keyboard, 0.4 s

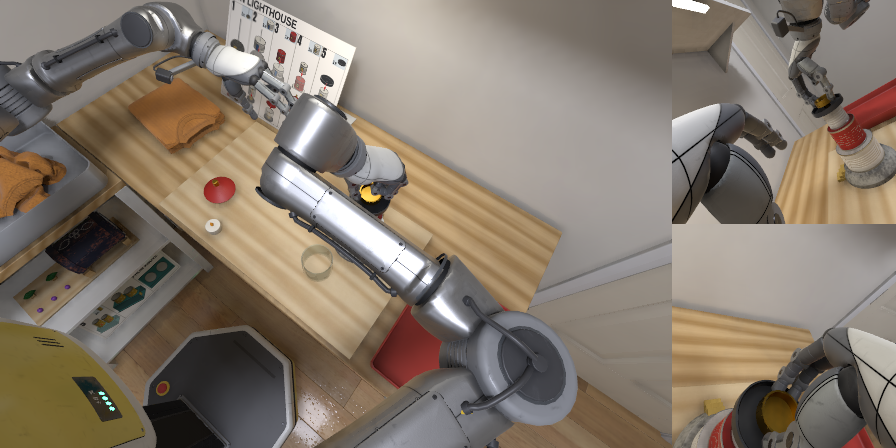R 83 501 315, 0 100 0, 97 0 23, 37, tips 14 23 134, 26 76 135, 7 77 135, -11 46 60. L -129 491 502, 44 88 -16, -83 47 30, 99, tips 9 7 133, 26 -109 135, 7 -109 135, -11 -43 71. Base. Camera 1537, 3 90 44, 100 -3 0

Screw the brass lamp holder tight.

R> r4 x1 thumb -2 -31 9 index 3 13 3 middle 1 13 3 L> x1
